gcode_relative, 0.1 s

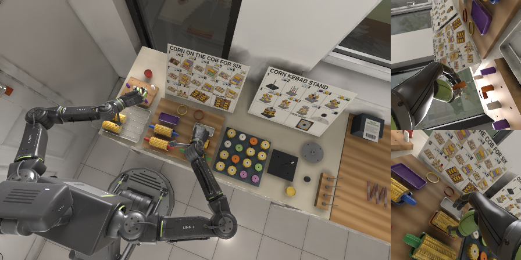R 482 -303 100, 5 -1 -100, 100 9 5, 51, tips 15 13 124, 24 80 125, 6 80 125, -10 41 63, -21 40 57. L 613 65 137, 85 21 -48, -29 95 -10, 12, tips 15 -33 124, 24 -61 125, 6 -60 125, -9 -41 57, -22 -41 52. Base. Camera 241 -380 1159, 25 9 -96, 33 -94 0

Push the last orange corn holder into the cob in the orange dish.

T1 G91 G1 X6.5 Y15.8 Z1.2 A-2.2 B-2.0 C2.7 S45.4
T1 M100 (thumb) 0.0 5.5 0.0
T1 M100 (index) -1.0 -1.4 0.0
T1 M100 (middle) 0.0 -2.6 0.0
T1 M100 (ring) 0.0 0.1 -1.2
T2 G91 G1 X-7.2 Y7.0 Z2.2 A-2.8 B2.4 C2.2 S0.0
